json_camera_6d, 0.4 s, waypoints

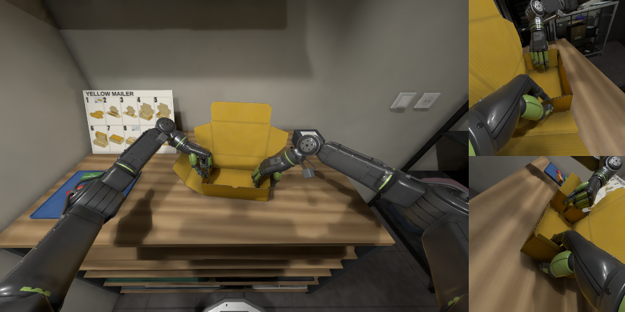R 126 115 609, -2 77 64, -99 -10 9, 31, tips 17 36 124, 21 82 125, 4 82 125, -13 79 122, -26 81 109. L -113 73 599, 17 96 24, -98 18 -5, 0, tips 16 -40 124, 17 -52 126, 7 -45 63, -10 -43 56, -22 -42 51. Base. Head 0 40. Camera 501, 0 -77 -64
{"right": {"position": [0.126, 0.115, 0.609], "rotation": [-0.137, 0.630, -0.764, -0.990, -0.103, 0.092], "gripper": 0.031, "thumb": [0.017, 0.036, 0.124], "index": [0.021, 0.082, 0.125], "middle": [0.004, 0.082, 0.125], "ring": [-0.013, 0.079, 0.122], "little": [-0.026, 0.081, 0.109]}, "left": {"position": [-0.113, 0.073, 0.599], "rotation": [0.087, 0.229, -0.970, -0.982, 0.184, -0.045], "gripper": 0.000, "thumb": [0.016, -0.040, 0.124], "index": [0.017, -0.052, 0.126], "middle": [0.007, -0.045, 0.063], "ring": [-0.010, -0.043, 0.056], "little": [-0.022, -0.042, 0.051]}, "base": [0.000, 0.000, 0.000], "head": [-0.001, 0.697]}

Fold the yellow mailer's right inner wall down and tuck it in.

{"right": {"position": [0.126, 0.115, 0.609], "rotation": [-0.138, 0.630, -0.765, -0.990, -0.103, 0.094], "gripper": 0.011, "thumb": [0.017, 0.039, 0.123], "index": [0.021, 0.072, 0.125], "middle": [0.004, 0.072, 0.125], "ring": [-0.013, 0.073, 0.121], "little": [-0.026, 0.073, 0.109]}, "left": {"position": [-0.113, 0.076, 0.600], "rotation": [0.087, 0.236, -0.968, -0.984, 0.175, -0.045], "gripper": 0.000, "thumb": [0.020, -0.060, 0.115], "index": [0.021, -0.030, 0.115], "middle": [0.007, -0.045, 0.063], "ring": [-0.010, -0.043, 0.056], "little": [-0.022, -0.042, 0.051]}, "base": [0.000, 0.001, 0.000], "head": [0.008, 0.701]}
